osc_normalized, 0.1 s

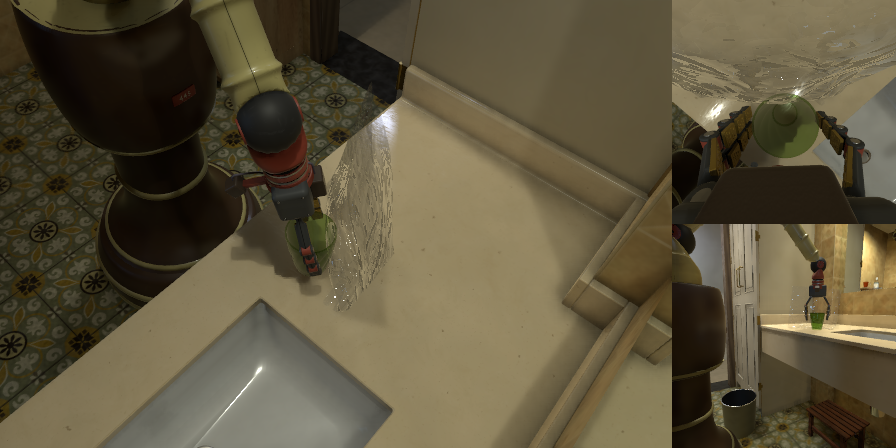R 688 -121 853, 13 14 -98, 74 -68 1, 100. Camera 1045 -508 1623, -37 46 -81, 75 66 3

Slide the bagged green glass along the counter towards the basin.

[0.009, 0.007, 0.000, -0.002, 0.006, 0.026, -0.51]
